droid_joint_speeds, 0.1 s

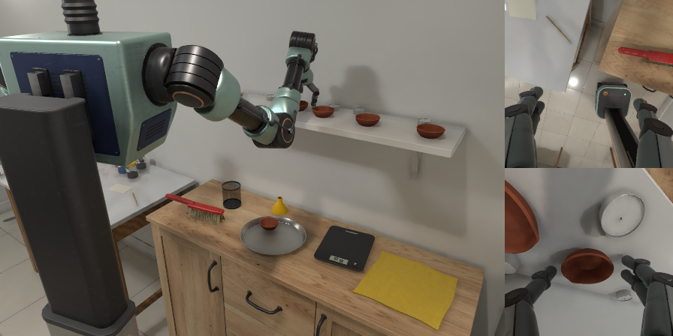R joints 47 15 86 23 -109 -106, 668 -303 486, 42 14 -90, -33 94 0, 95, tips 0 -57 146, 12 55 147, -12 56 147. L joints 15 19 99 20 -114 93, 482 335 273, 0 0 -100, 0 -100 0, 126, tips 0 75 145, 12 -74 147, -12 -74 147. Torso joints 940. Base. Camera -578 -608 834, 84 33 -43, 35 -94 -2

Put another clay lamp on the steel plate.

[0.00, 0.00, 0.00, 0.00, 0.00, 0.00, 0.25, 0.000, 0.000, 0.000, 0.000, 0.000, 0.000, 0.000, 0.000, 0.000, 0.00, 0.00, 0.00, 0.00, 0.00, 0.00, 0.00, 0.000, 0.000, 0.000, 0.000, 0.000, 0.000, 0.000, 0.000, 0.000, 0.000, 0.000, 0.000, 0.00]
